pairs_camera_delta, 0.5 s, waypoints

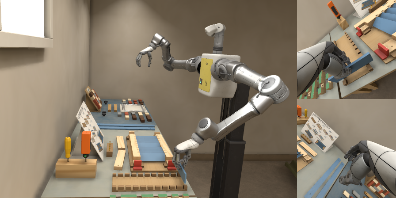R -32 -265 1986, -6 98 18, -94 0 -34, 62, tips 12 12 134, 25 90 136, 6 89 136, -11 90 131. L 159 328 1250, -6 98 19, 99 4 13, 4, tips 17 -40 134, 26 -60 135, 7 -60 135, -11 -43 69. Base. Camera 1475, 6 -98 -18

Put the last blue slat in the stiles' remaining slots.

R: position x=-1 y=+0 z=+0 grip=+1 thumb thumb_x=+0 thumb_y=+0 thumb_z=+0 index index_x=+0 index_y=+0 index_z=+0 ring ring_x=+0 ring_y=+0 ring_z=+0 | L: position x=-24 y=-50 z=+57 rotation rx=-1.7 ry=+13.8 rz=-4.1 grip=-4 thumb thumb_x=+1 thumb_y=-12 thumb_z=-3 index index_x=-2 index_y=+7 index_z=-3 middle middle_x=-1 middle_y=+7 middle_z=-3 ring ring_x=+0 ring_y=-1 ring_z=-6 | base forward=+0 left=+0 turn_left=+0.0
